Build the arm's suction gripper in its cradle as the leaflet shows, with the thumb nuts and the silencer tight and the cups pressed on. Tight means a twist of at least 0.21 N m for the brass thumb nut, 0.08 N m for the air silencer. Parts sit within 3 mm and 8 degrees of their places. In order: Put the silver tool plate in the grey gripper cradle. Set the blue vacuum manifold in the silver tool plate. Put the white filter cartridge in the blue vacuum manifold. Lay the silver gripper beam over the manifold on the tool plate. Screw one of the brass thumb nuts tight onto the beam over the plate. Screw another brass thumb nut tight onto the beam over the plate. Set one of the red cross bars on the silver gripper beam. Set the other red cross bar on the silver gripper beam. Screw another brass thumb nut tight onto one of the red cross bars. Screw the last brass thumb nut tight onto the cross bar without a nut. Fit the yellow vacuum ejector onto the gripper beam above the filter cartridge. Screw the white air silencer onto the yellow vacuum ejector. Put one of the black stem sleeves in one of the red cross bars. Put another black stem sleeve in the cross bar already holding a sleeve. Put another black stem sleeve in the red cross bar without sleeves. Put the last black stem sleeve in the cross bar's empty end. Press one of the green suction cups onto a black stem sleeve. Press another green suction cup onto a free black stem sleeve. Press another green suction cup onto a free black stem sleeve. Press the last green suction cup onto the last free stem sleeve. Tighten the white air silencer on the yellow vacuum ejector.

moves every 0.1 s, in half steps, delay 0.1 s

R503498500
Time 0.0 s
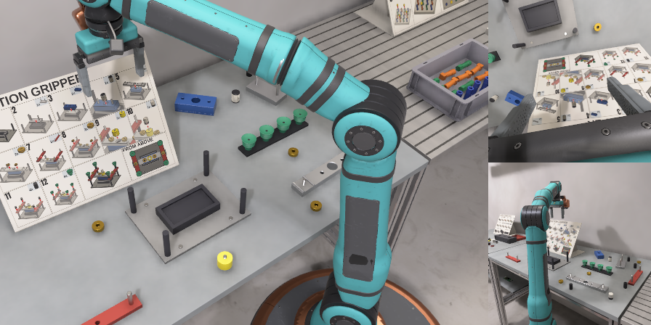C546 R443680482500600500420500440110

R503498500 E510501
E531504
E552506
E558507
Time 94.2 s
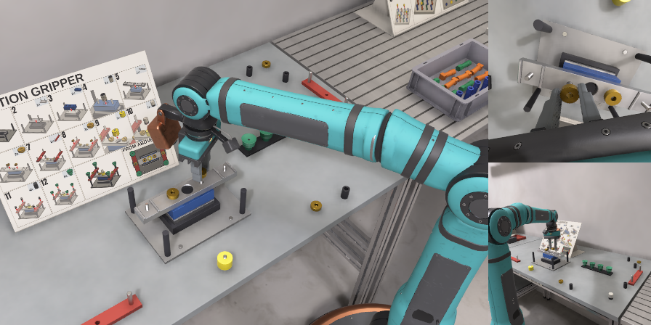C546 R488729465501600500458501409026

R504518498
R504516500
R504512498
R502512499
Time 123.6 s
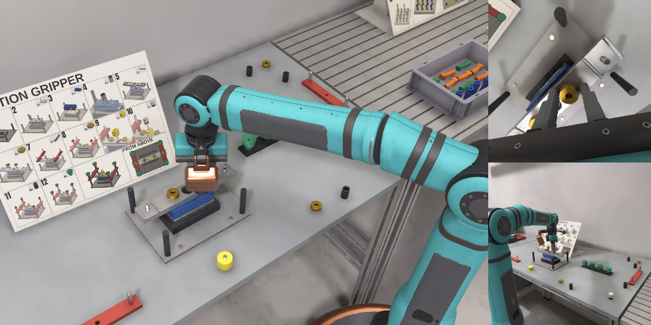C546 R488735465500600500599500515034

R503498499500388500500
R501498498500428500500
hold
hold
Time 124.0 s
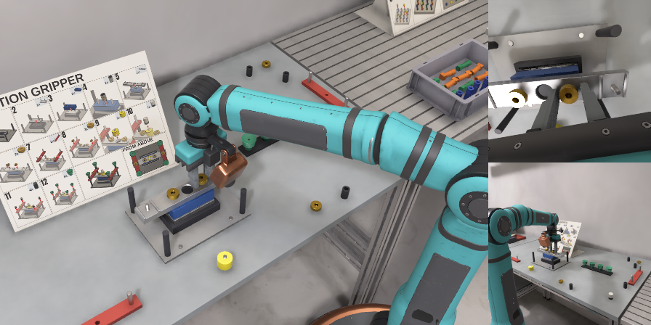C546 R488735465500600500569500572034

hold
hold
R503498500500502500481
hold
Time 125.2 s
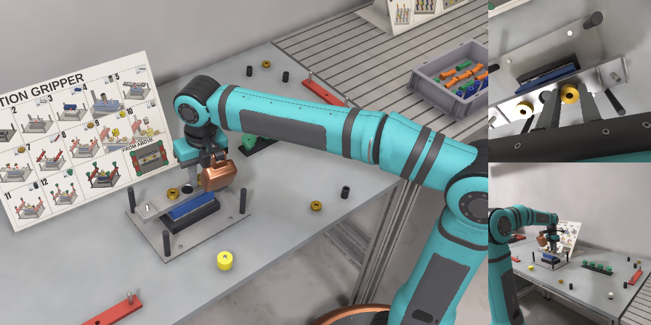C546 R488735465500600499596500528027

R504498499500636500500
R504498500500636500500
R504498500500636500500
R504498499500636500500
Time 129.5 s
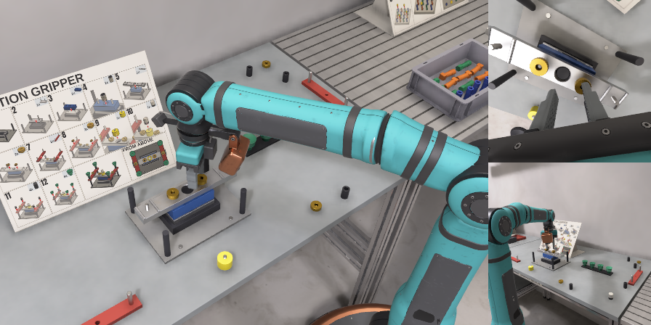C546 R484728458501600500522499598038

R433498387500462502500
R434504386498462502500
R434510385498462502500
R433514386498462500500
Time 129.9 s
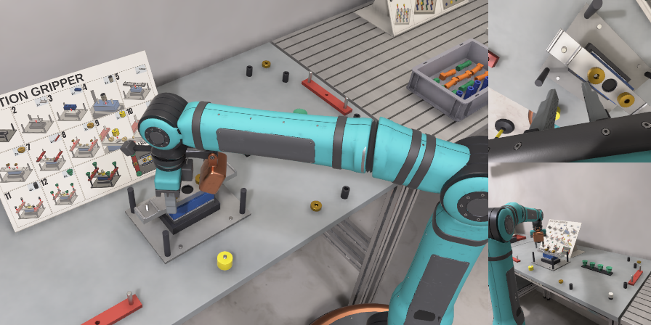C546 R471728437500600501497499600038

R433518386498462500500
R433520388498462500500
R434524388498462502500
R434524388500462502509
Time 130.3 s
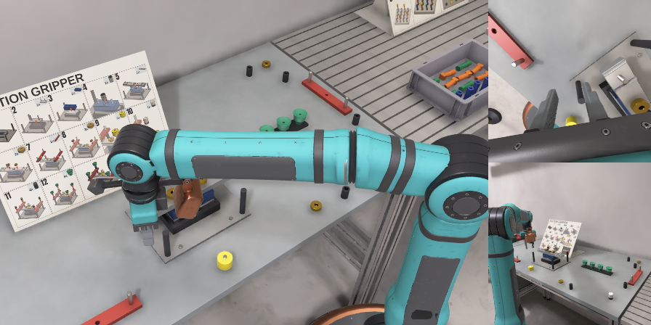C546 R460732419501600501476500597038

R433524387500462502500
R434524386499462502500
R435524387497462501500
R436522390497462501500
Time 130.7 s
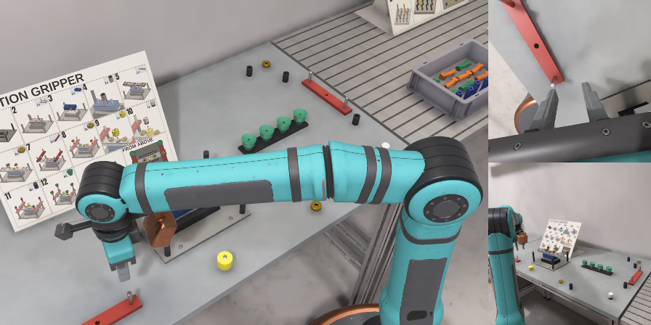C546 R450736402500600501458499591038

R445520408498468499500
R459516431500476500500
R476510459499486502500
hold
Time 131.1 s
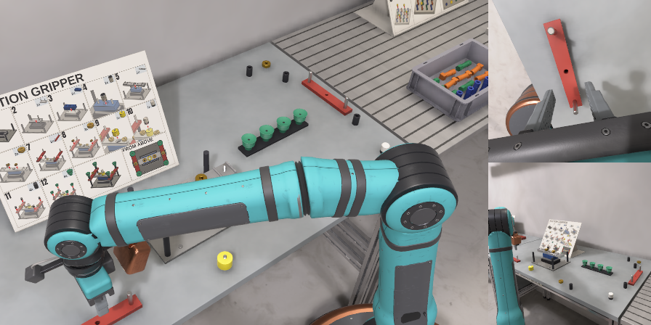C546 R440739387501600501442500582047

hold
hold
hold
R501514498
R501532498
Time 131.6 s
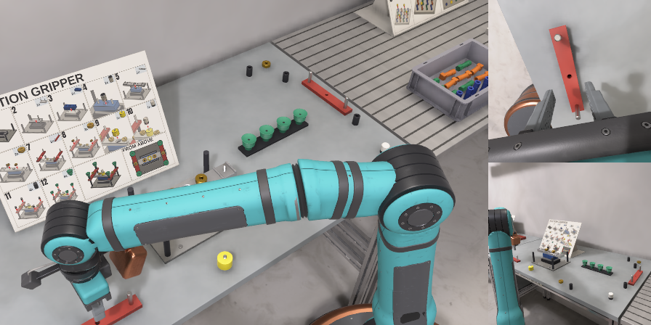C546 R440740386500600500441500581047

R501550498
R503560500
R504564498
R503562500
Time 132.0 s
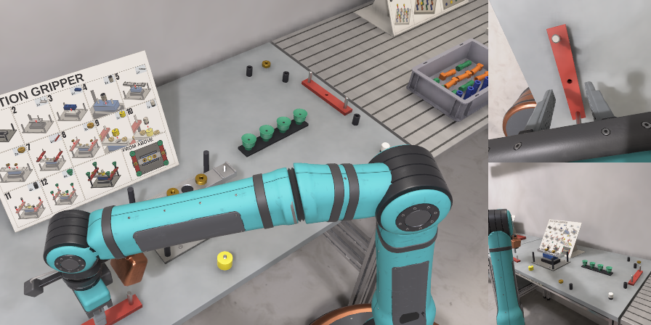C546 R440747386500600500441500581047

R503548500
R503530500
hold
hold
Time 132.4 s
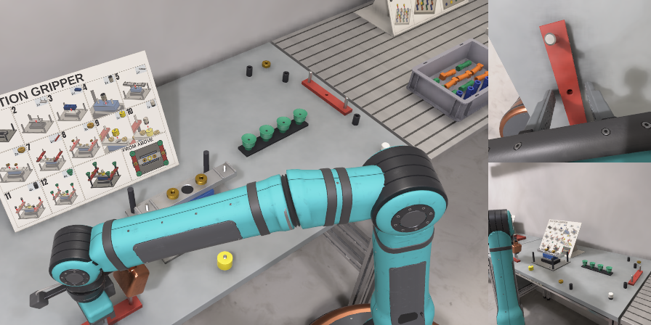C546 R440756386500600500441500581047

hold
R503498500500500500477
hold
hold
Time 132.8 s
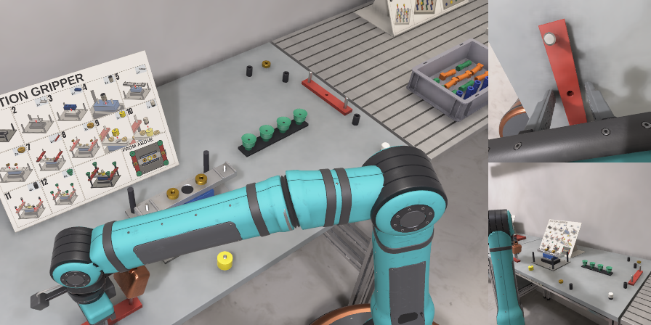C546 R440757386500600500441500581036

hold
hold
R503496500500500500492
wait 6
R503472502500498500500
R504448508500494500500
R509432521500482500500
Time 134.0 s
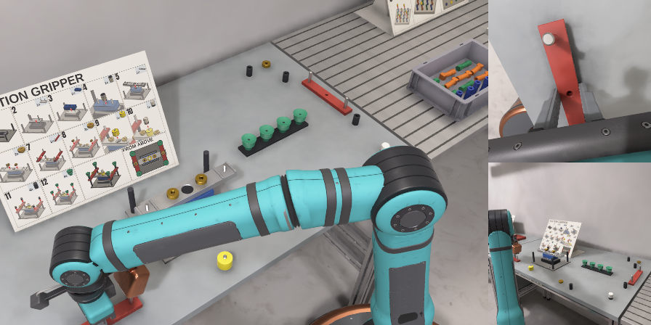C546 R440754387500600500440500580030

R514432538500470500500
R519440550500460500500
R523444556500456500500
R523448556500454500500
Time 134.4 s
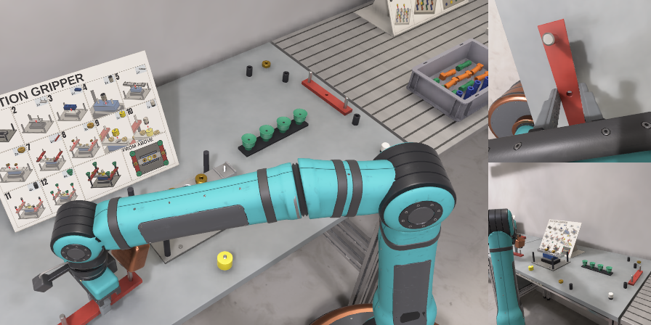C546 R442745393500600500428500569030

R522450558500454500500
R523448558501454502500
R522448557501456502500
R524448558501456502500
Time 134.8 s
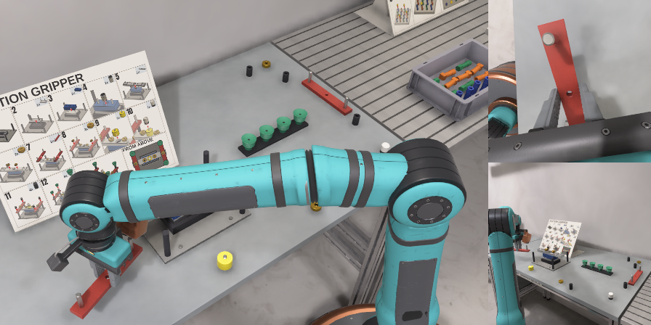C546 R445737402500600500412500548030

R522450558500454500500
R522452558500454500500
R522454558502454499500
R522460558502454499500
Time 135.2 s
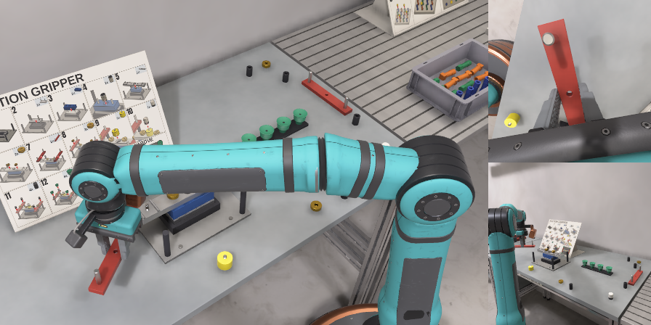C546 R449728413500600499402500520030

R524466560502452500500
R524478561500452500500
R524488561500452500500
R525494560500452500500
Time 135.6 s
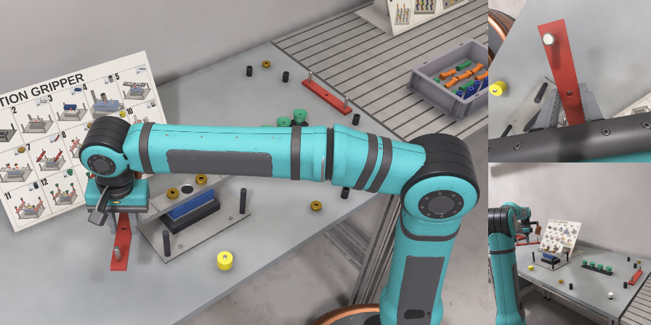C546 R452724423500600500400500492030

R525496560500452500500
R525494560500452502500
R525494561502452502500
R523496561502452501500
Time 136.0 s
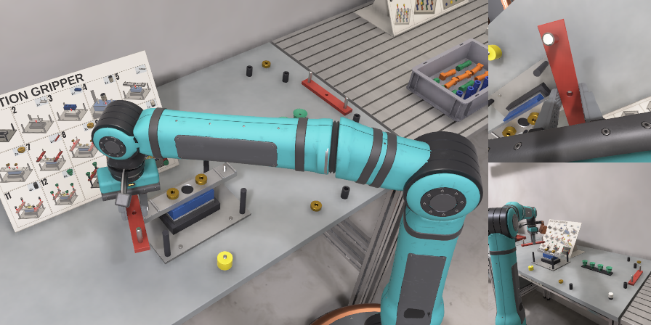C546 R456724432500600499405500468030

R522500560502452501500
R518506550500460500500
R515508538500470500500
R510506521
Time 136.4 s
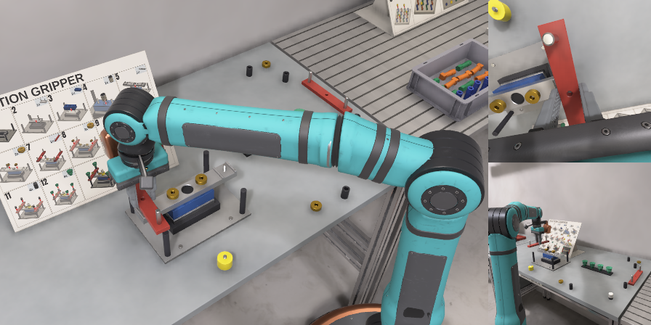C546 R459725442500600500418500443030

hold
hold
hold
R504504501500498500500
R503514502
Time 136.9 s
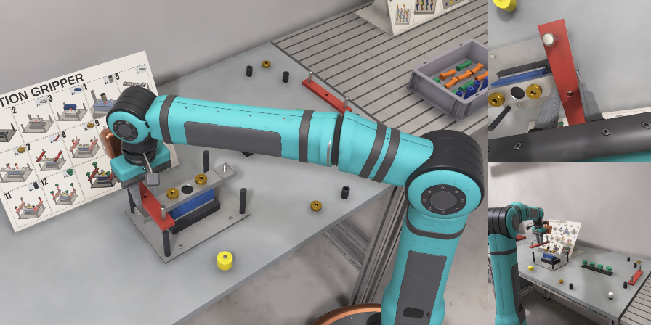C546 R460726443500600500420500441030

R503520502
R502522501
R503526500
R503528500
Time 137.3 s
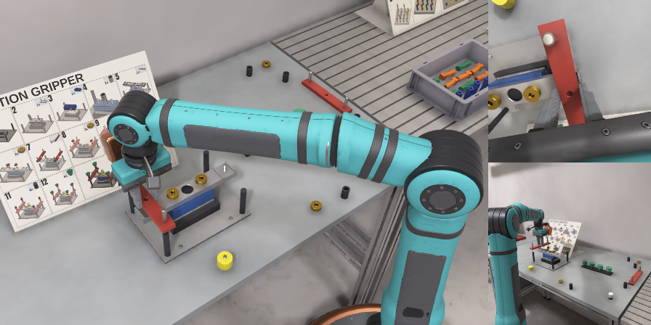C546 R460729444500600500420500440030

R503526500
R503518500
hold
R503502500
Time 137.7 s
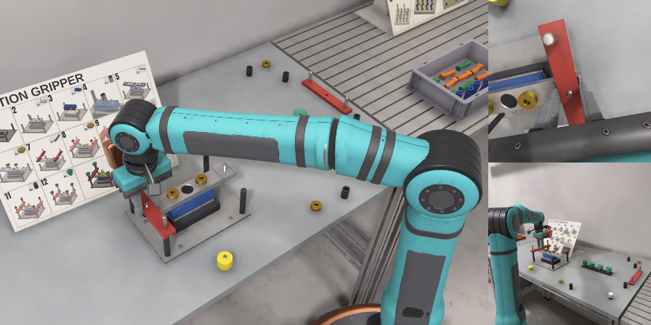C546 R460734444501600500420500440030

hold
hold
R503500500502500501510
hold
hold
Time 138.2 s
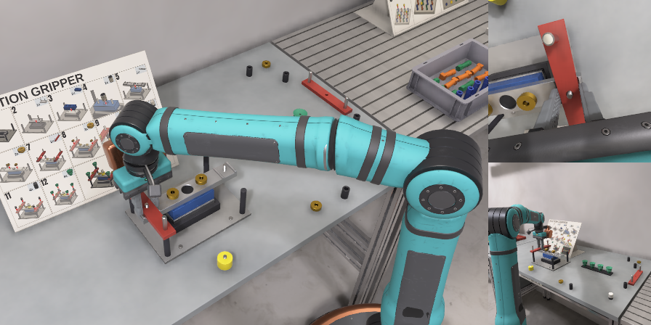C546 R460735444500600500420500440038

R503498500500500500500
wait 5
R503500500
hold
hold
R506474502
R511450508
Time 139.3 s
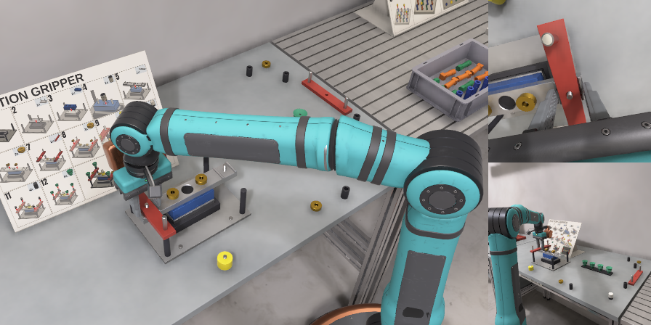C546 R460735444500600500420500440040

R535440536
R562450567
R586472592
R596488602
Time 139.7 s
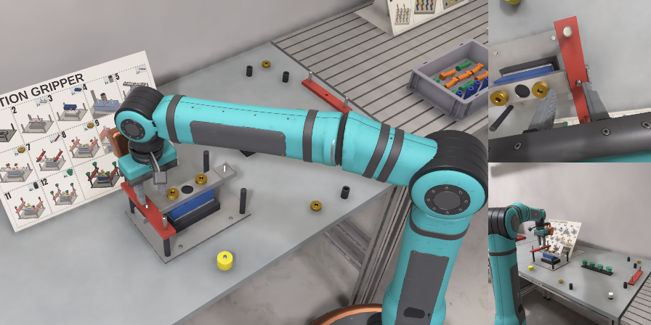C546 R465727451500600500420500440040

R599498605
R600502607
R599504607501498498500
R599506607
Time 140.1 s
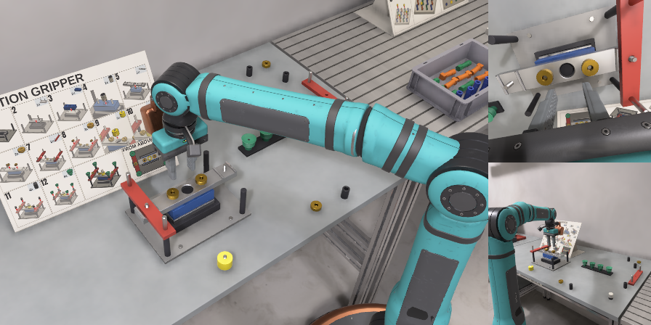C546 R479727466500600500420499440040

R602508607
R602508608
R601510608
R599510608
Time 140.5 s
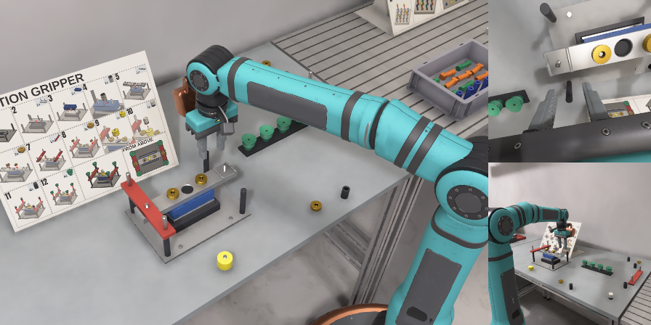C546 R498728486500600499421499439040

R600512607
R599512608
R600512607503498500500
R599512608
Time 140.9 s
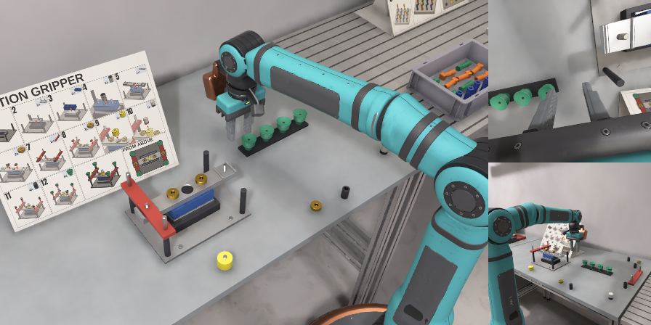C546 R512730501500600499421499439040

R600510607
R601510608
R601510609
R600512609
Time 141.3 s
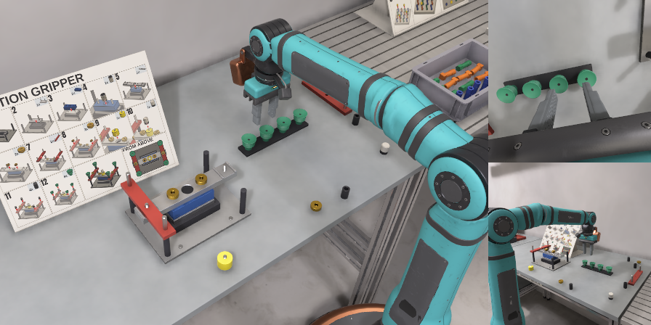C546 R530732521499600500421499439040

R598512609
R598512609501498498500
R599512607
R599512608501498498506
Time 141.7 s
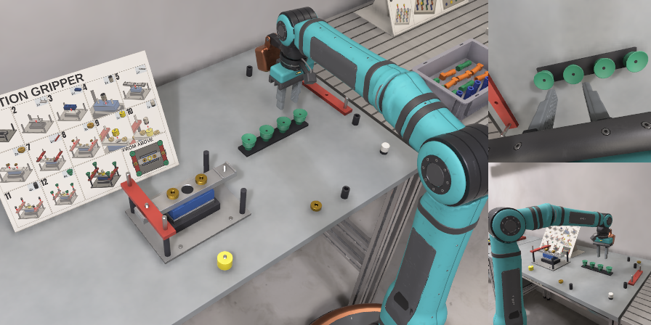C546 R544734537499600500421499438040

R600512606
R598512608
R599514607
R596514604
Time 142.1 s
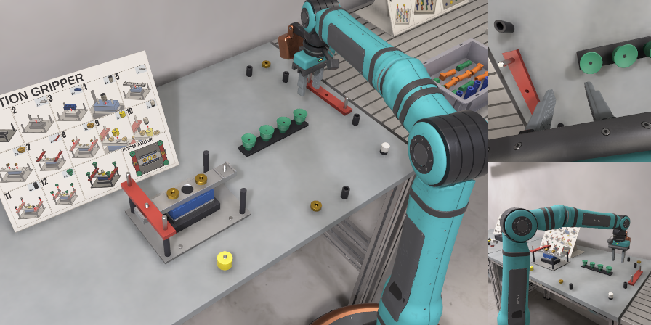C546 R560737555499600500422499438046

R581514588
R562510567
R536504539
hold
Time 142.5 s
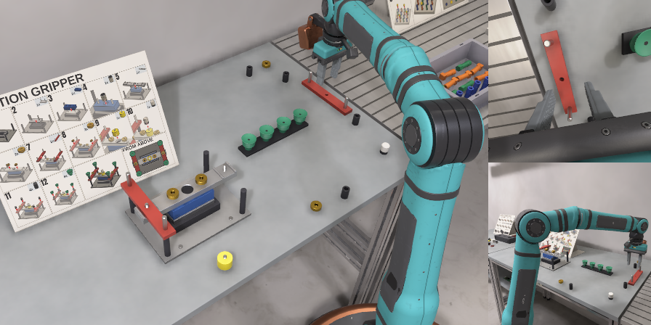C546 R575739572499600500422499438046

R505498504
hold
hold
hold
hold
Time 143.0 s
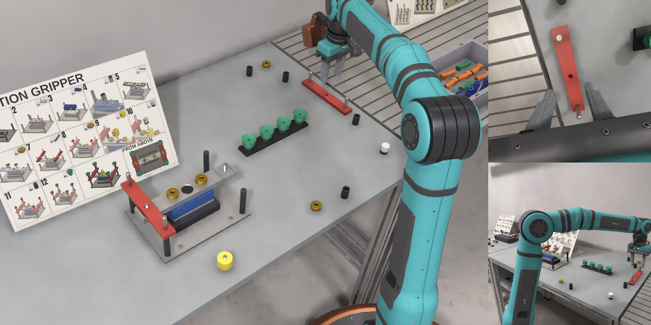C546 R576740573500600500422500438046

R497496498
R495496496
hold
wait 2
R501514496
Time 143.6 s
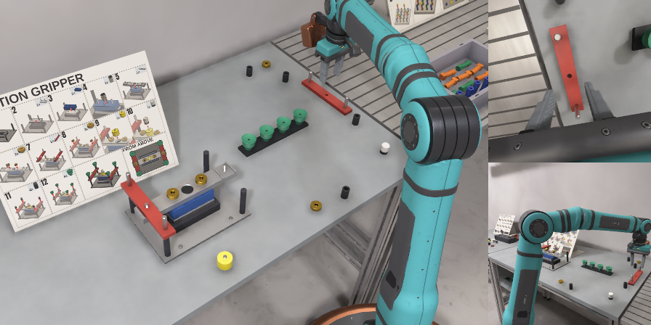C546 R576740573500600500422500438046

R501532496
R501550496
R501560496
R501564496
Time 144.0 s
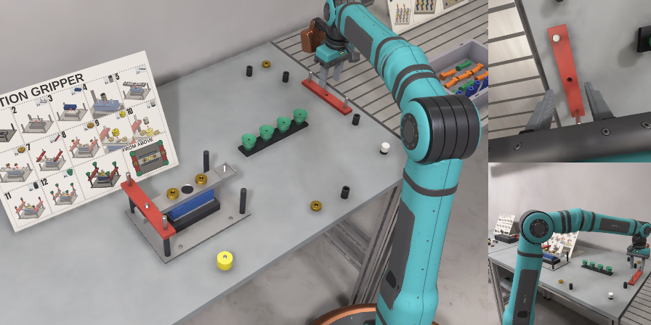C546 R576745573500600500422500438046

R500564497500500500500
R500548497
R500530497
hold
